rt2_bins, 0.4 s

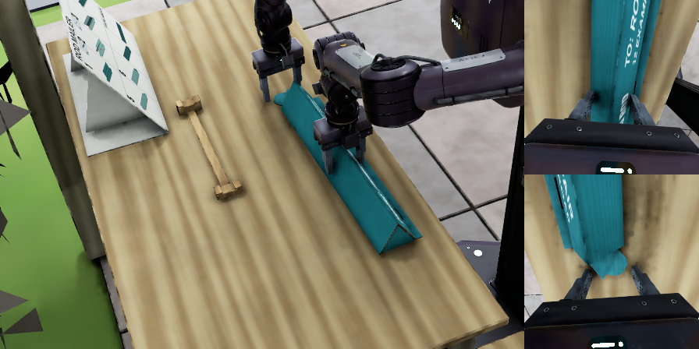R 339 -444 15, 0 0 -100, 100 0 0, 69. L 322 -142 31, 0 0 -100, -100 0 0, 61. Base. Camera 827 998 1246, -19 -69 -70, -92 37 -11

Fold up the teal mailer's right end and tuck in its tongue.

0 128 128 125 128 128 128 95 128 128 128 128 128 128 128 128 128 128
